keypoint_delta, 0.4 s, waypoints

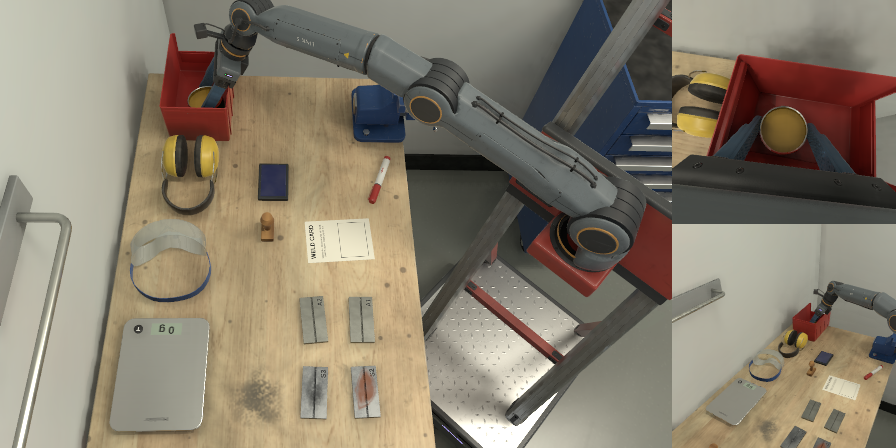R -239 1130 985, -46 88 -10, -7 7 99, 83. Camera 1193, 6 86 50, 100 -7 0

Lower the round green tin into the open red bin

R499520499503501484501503518
